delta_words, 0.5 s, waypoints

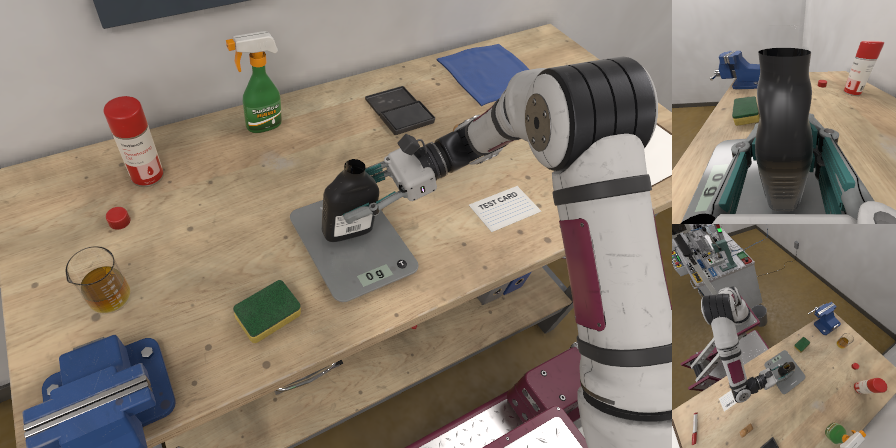R 52 638 545, -88 33 -32, -34 0 94, 45. Camera 743, 4 79 61, 100 -5 0

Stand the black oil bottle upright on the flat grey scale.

R down 9 tipaway 0 close 10
